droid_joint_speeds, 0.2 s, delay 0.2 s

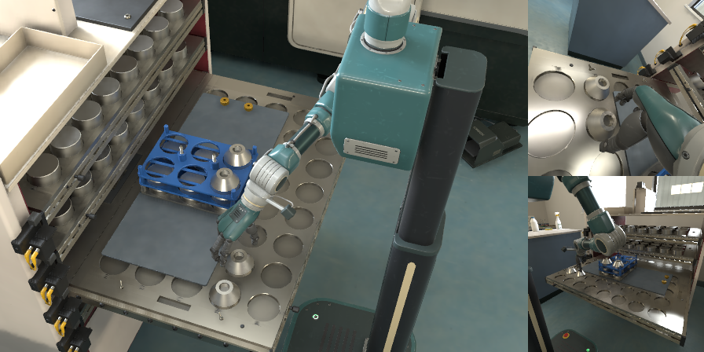R joints 13 28 -70 103 10 -45 20, 314 71 66, 0 1 -100, 60 80 1, 85, tips 15 -4 125, 24 97 126, 6 97 125, -10 40 66, -21 39 59. Torso joints 813. Base. Camera -23 999 1394, 19 -66 -73, -96 -29 1

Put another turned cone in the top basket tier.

[0.00, 0.00, 0.00, 0.00, -0.01, 0.00, 0.00, 0.11, 0.000, 0.000, 0.000, 0.000, 0.000, 0.000, 0.000, 0.000, 0.000, 0.000, 0.000, 0.000, 0.000, 0.000, 0.000, 0.000, 0.000, 0.000, 0.00]
